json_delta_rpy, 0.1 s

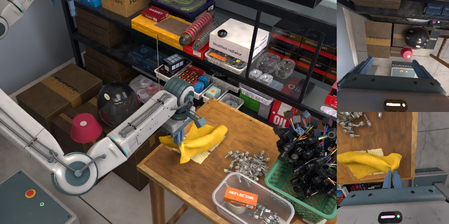R 497 -598 119, 1 0 -100, -100 1 -1, 5. L 725 240 206, 0 0 -100, 0 -100 0, 110. Camera -96 -1052 977, 55 46 -70, 64 -77 -1

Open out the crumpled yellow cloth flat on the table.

{"right": {"position": {"x": -4.4, "y": -0.4, "z": 18.3}, "grip": 0.00}, "left": {"position": {"x": 0.0, "y": -0.1, "z": 0.0}}}
